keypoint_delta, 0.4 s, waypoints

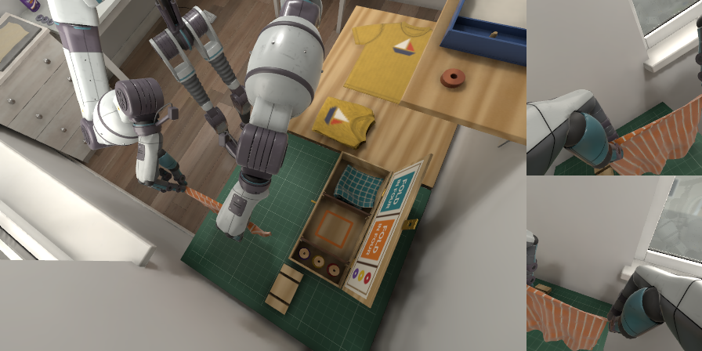R -346 621 207, 28 93 -23, -49 -7 -87, 0, tips 17 50 154, 26 62 154, 8 56 79. L -161 624 101, -6 100 -4, 49 6 87, 0, tips 22 -43 154, 25 -62 154, 9 -55 89. Base. Camera 1666, -16 93 33, 99 17 0

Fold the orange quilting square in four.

R500500500t505516495i502487495m500500499 L500500500503500504499500496t500494498i501504499m500500499 B500500500
